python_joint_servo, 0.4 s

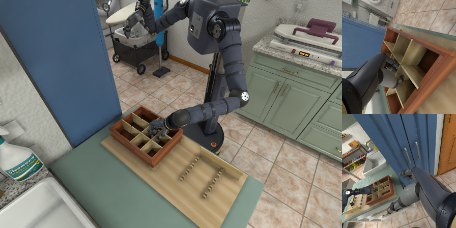R joints 41 36 -20 133 -115 81 -95, 449 -58 405, -8 84 -53, 99 1 -13, 96, tips 15 -12 123, 21 106 124, 4 106 125, -13 107 122, -28 104 102. L joints 2 48 5 88 81 -66 -93, 501 435 71, 41 14 -90, -29 96 2, 4, tips 17 -39 123, 22 -60 124, 3 -55 122, -10 -40 66, -21 -39 60. Torso joints 790. Base. Camera 630 998 809, -25 -67 -70, -94 33 1
right.servo_j([0.715, 0.622, -0.344, 2.321, -2.003, 1.417, -1.651])
right.gripper.move(0.096)
right.move_thumb(0.015, -0.012, 0.123)
right.move_index(0.021, 0.106, 0.124)
right.move_middle(0.004, 0.106, 0.125)
right.move_ring(-0.013, 0.107, 0.122)
right.move_little(-0.028, 0.104, 0.102)
left.servo_j([0.030, 0.831, 0.081, 1.532, 1.408, -1.148, -1.626])
left.gripper.move(0.004)
left.move_thumb(0.017, -0.039, 0.123)
left.move_index(0.022, -0.060, 0.124)
left.move_middle(0.003, -0.055, 0.122)
left.move_ring(-0.010, -0.040, 0.066)
left.move_little(-0.021, -0.039, 0.060)
torso.move(0.790)
base.move(0.000, 0.000, 0.000)

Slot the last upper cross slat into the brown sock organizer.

left.servo_j([0.031, 0.830, 0.081, 1.531, 1.408, -1.148, -1.627])
left.gripper.move(0.016)
left.move_thumb(0.016, -0.031, 0.124)
left.move_index(0.023, -0.063, 0.125)
left.move_middle(0.004, -0.062, 0.124)
